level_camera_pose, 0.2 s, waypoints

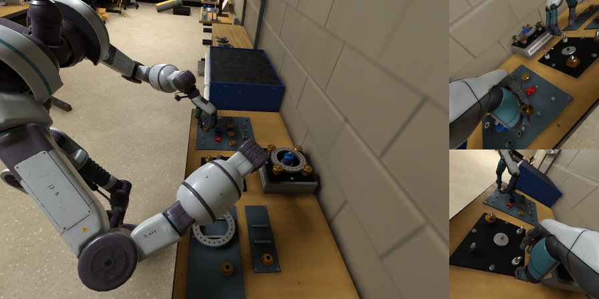R 122 678 609, -1 100 0, 20 0 98, 46, tips 21 24 154, 34 91 154, 8 91 154. L -42 691 949, 0 100 -1, -98 1 21, 17, tips 21 -37 153, 34 -73 154, 9 -75 154. Base. Camera 1554, 6 66 75, 100 -8 0
R530669402499600500520500598046t500500500i500500500m500500500 L490673487500600499402501521017t500500500i500500500m500500500 B500500500

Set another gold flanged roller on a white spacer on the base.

R534665388498600500537500593046m501500500 L498668476500600500402500520002t502489498i499505498m499504499
